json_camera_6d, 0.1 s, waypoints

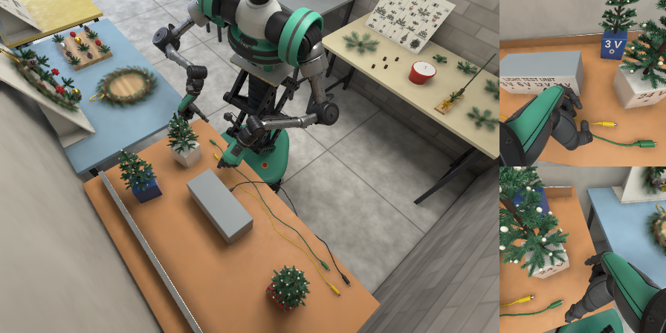R -242 -187 1166, 32 76 56, -95 23 24, 72, tips 15 -12 123, 16 105 124, 6 44 74, -10 40 66, -22 39 60. L -110 -32 1116, -37 20 91, 45 -82 36, 14, tips 17 -27 106, 17 -67 108, 7 -44 74, -10 -40 66, -21 -39 59. Base. Camera 1776, 2 -52 -85
{"right": {"position": [-0.242, -0.187, 1.166], "rotation": [-0.051, 0.610, -0.791, -0.945, 0.227, 0.236], "gripper": 0.072, "thumb": [0.015, -0.012, 0.123], "index": [0.016, 0.105, 0.124], "middle": [0.006, 0.044, 0.074], "ring": [-0.010, 0.040, 0.066], "little": [-0.022, 0.039, 0.060]}, "left": {"position": [-0.110, -0.032, 1.116], "rotation": [-0.815, -0.540, -0.211, 0.448, -0.817, 0.363], "gripper": 0.014, "thumb": [0.017, -0.027, 0.106], "index": [0.017, -0.067, 0.108], "middle": [0.007, -0.044, 0.074], "ring": [-0.010, -0.040, 0.066], "little": [-0.021, -0.039, 0.059]}, "base": [0.000, 0.000, 0.000]}

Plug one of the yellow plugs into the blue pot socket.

{"right": {"position": [-0.256, -0.189, 1.166], "rotation": [-0.043, 0.603, -0.797, -0.956, 0.206, 0.207], "gripper": 0.071, "thumb": [0.015, -0.012, 0.123], "index": [0.016, 0.106, 0.124], "middle": [0.006, 0.043, 0.076], "ring": [-0.010, 0.040, 0.066], "little": [-0.021, 0.039, 0.059]}, "left": {"position": [-0.126, -0.040, 1.137], "rotation": [-0.651, -0.754, -0.087, 0.684, -0.633, 0.362], "gripper": 0.014, "thumb": [0.017, -0.027, 0.106], "index": [0.017, -0.067, 0.108], "middle": [0.007, -0.043, 0.073], "ring": [-0.010, -0.041, 0.066], "little": [-0.021, -0.039, 0.059]}, "base": [0.000, 0.000, 0.001]}
